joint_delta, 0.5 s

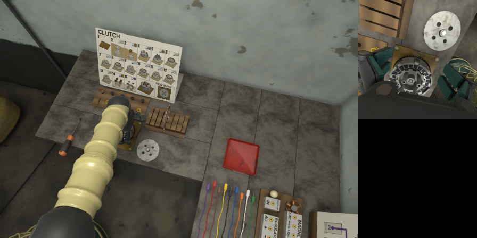R joints 138 20 21 95 -36 -55 -73, 797 -223 90, 0 0 -100, -99 -16 0, 111. Torso joints 481. Base. Camera 543 -581 1071, 37 17 -91, 41 -91 0

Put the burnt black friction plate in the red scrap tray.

R486495496505496522506500 B500500500
